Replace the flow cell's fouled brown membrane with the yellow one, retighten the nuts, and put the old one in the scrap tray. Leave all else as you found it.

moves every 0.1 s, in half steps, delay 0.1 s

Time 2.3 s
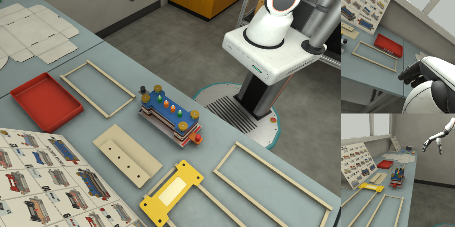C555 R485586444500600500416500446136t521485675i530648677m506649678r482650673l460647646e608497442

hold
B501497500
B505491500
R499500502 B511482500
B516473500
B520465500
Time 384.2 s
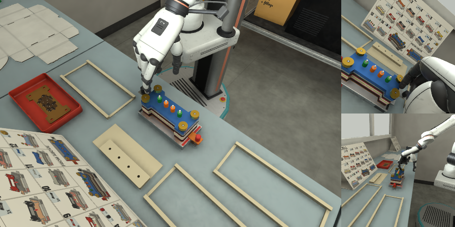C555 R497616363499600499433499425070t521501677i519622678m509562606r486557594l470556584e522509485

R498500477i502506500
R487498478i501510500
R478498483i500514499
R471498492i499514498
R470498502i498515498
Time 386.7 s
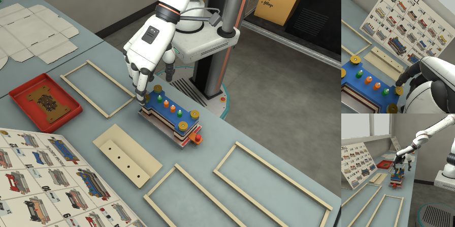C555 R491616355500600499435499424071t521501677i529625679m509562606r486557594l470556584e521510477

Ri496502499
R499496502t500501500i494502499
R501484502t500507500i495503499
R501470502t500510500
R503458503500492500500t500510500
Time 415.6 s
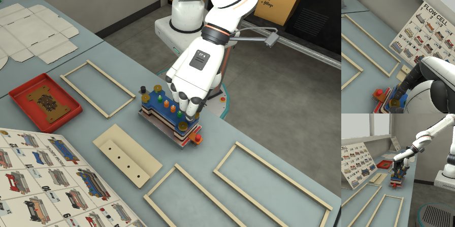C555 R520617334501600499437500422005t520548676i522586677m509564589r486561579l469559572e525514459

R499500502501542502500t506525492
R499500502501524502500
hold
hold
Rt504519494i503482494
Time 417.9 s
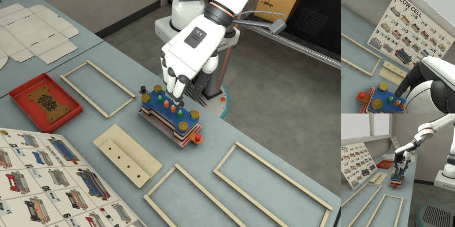C555 R513606340499600500426500433018t521538677i521594678m509562605r486557593l470556584e524512465

R421504570500472500500
R434512559500476500500
R456522540500484500500
R478528521500492500500
R491530510
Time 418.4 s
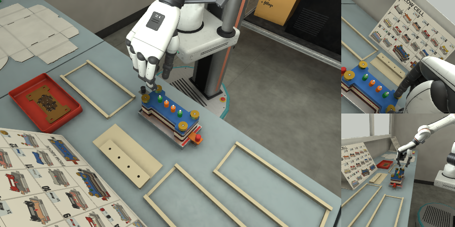C555 R495609356500600500445500417018t521538677i521594678m509562605r486557594l469555585e522509483

R496530505
R499526502
R501520502
R499510502
hold
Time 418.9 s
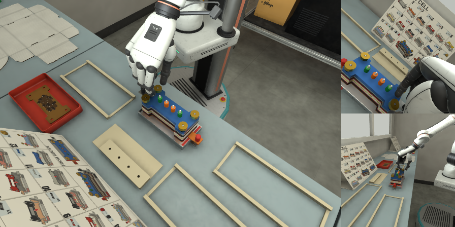C555 R494616357500600500445500416018t521538677i521594678m509562605r486557594l469555585e521510481

hold
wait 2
Rt500505499i500497500
Rt501510499i501492500
Rt500511500i501489500
Rt500503499i500497499r500500499l501500499
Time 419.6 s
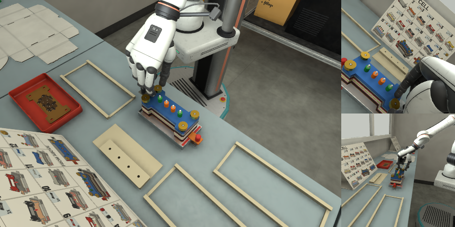C555 R493617357500600500445500416010t521544676i522590678m509562605r486557594l469555585e521510481

Rt501511496i501491496m500500497r500500496l501501497
Rt502521492i503482492m500499495l501501496
Rt503525492i504478492m500500495r500500496l501501496
Ri504478492m500500495r500500496l501501496
R499496504500504500500t502521493i503482494m500500496r500500496
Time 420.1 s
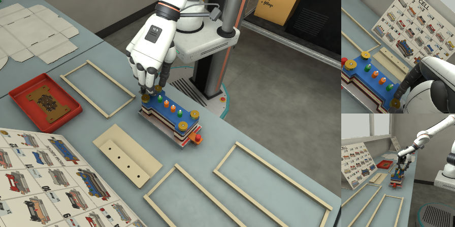C555 R494617357500600500445500416007t522546676i523587677m509562600r486557589l470557580e521510481

R499496504500520500500t501517495i501485496m500500496r500501496l500501497
R499498502500538500500t500509498i500492498m500500496r500501496l500501497
R499498502500558500500t501510497i501490497m500500496r500501496l500501497
R498498501500574500500t502514496i502486496m500500496r500501496l500501497
R499498502501584502500t502517495i502483495m500500496l500501497
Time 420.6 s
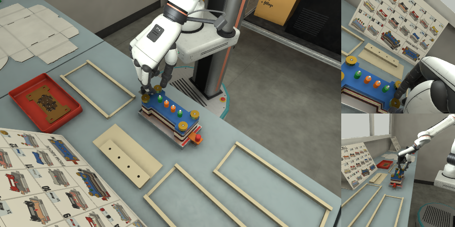C555 R494617357501600499420500440008t521546676i522588677m509562594r486558583l470558575e522510477

R499498502501590502500t502520494i502481494m500501496r499501497
R499498502502596501500t502523492i503479492r499502498
R499498502504602499500t503524492i504478492m500502498
R499500502504598499500t503527491i504476491r500502499
R499500502504592499500i504477492
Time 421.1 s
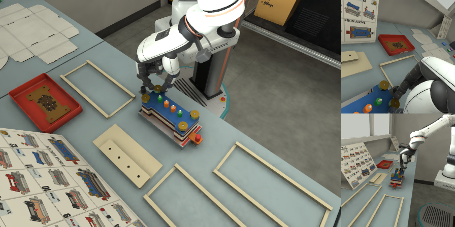C555 R493617357499600499404500528008t520546676i522586677m509564589r486560580l469559572e523516454

R499500502502578499500
R499500502502560499500
R499500502503534497500
R501500502
R501498502501502498500t507526492
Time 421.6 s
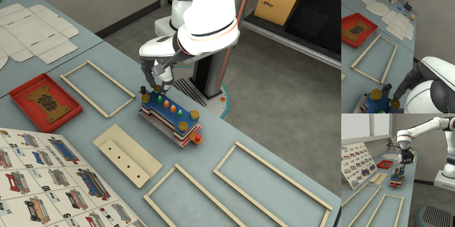C555 R493617357499600500433499574007t519547676i523586677m510564588r486561579l469559572e522525436

hold
Rt506525492i503478492
Rt502512497i501489497
Rt499500500i500499500
Rt499499500i500501500
Rt500499500i500501500
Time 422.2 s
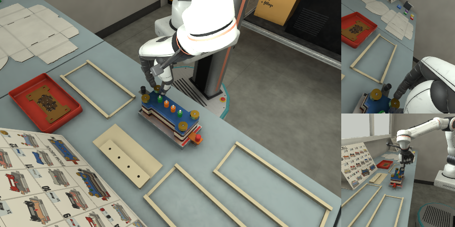C555 R493617357500600500433500574010t519545676i522588678m510564588r486561579l469559572e521525436

Rt500498499i500502499
Rt500497499i500503499
Rt500497500i500503500
Rt500497500m500499502r500499501l500499501
Rt501497501m500499508r500498506l500498505
Ri499501500r500498505l500498504
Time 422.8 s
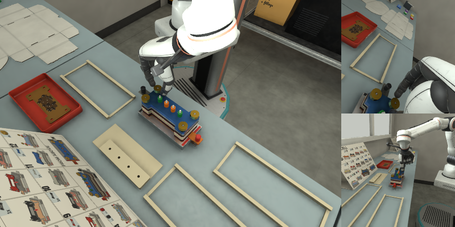C555 R494617357500600500433500574016t519541676i522592677m510564589r486561580l469559573e521525436

R499488502t502499500m500499506r500498509l501498508
R499474502t501500500m499497507r500500506l501500505
R499462502500498500500t501500500r500500505l500500504
R502456501500494500500m500498505r500500503l500500502
R507460489500478500500m500500503r500500503l500500502
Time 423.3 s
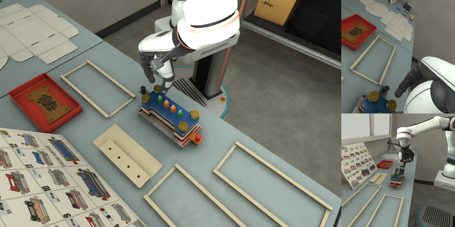C555 R493612357500600500433500574016t521539676i522594678m509560601r486558590l469557581e521524437

R515472475500456500500r500499502l501500502
R520484466500440500500m500501502r500499502l501499501
R523492463499434502500m500502502l501499501
R525496461499428502500
R526498459498428499500
